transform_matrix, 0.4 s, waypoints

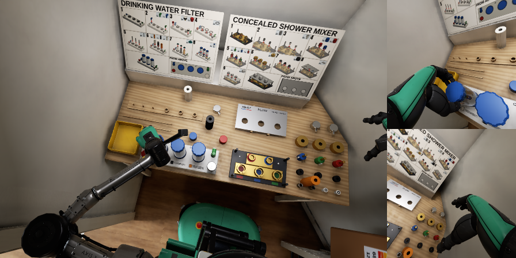R 511 -255 386, 0 0 -100, 100 0 0, 96, tips 15 -12 123, 21 106 124, 4 106 125, -13 107 122, -28 104 102. L 392 403 176, 0 -1 -100, -64 -77 1, 47, tips 13 -15 124, 24 -78 125, 6 -78 125, -10 -43 56, -22 -42 51. Base. Camera 204 191 1023, 30 9 -95, 25 -97 -1
right matrix: 0.000 1.000 0.000 0.511 1.000 0.000 -0.001 -0.255 -0.001 0.000 -1.000 0.386; gripper: 0.096; thumb: 0.015 -0.012 0.123; index: 0.021 0.106 0.124; middle: 0.004 0.106 0.125; ring: -0.013 0.107 0.122; little: -0.028 0.104 0.102
left matrix: 0.769 -0.640 0.003 0.392 -0.640 -0.769 -0.015 0.403 0.011 0.010 -1.000 0.176; gripper: 0.047; thumb: 0.013 -0.015 0.124; index: 0.024 -0.078 0.125; middle: 0.006 -0.078 0.125; ring: -0.010 -0.043 0.056; little: -0.022 -0.042 0.051
base: 0.000 0.000 0.000

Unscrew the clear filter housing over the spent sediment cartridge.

right matrix: 0.000 1.000 -0.002 0.512 1.000 0.000 -0.001 -0.255 -0.001 -0.002 -1.000 0.385
left matrix: 0.972 0.233 0.001 0.396 0.233 -0.972 0.003 0.402 0.002 -0.003 -1.000 0.176; gripper: 0.033; thumb: 0.020 -0.056 0.111; index: 0.022 -0.057 0.121; middle: 0.006 -0.058 0.119; little: -0.021 -0.042 0.051
